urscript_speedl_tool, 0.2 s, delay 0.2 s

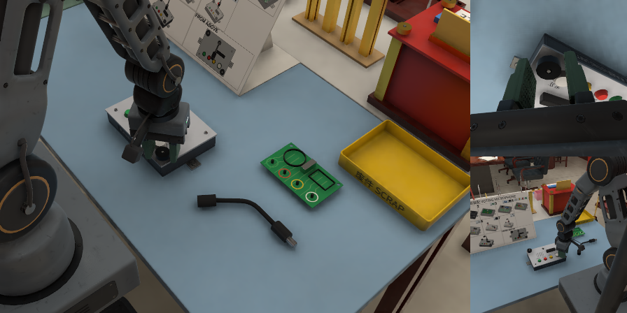R -102 729 652, 0 100 0, -99 0 16, 36. Base. Camera 787, 3 75 66, 100 -4 0

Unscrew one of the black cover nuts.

speedl(in_tool([0.000, 0.000, 0.000, 0.00, 0.00, 0.00]), a=5)
rq_move(255)
set_base([0.000, 0.000, 0.00])
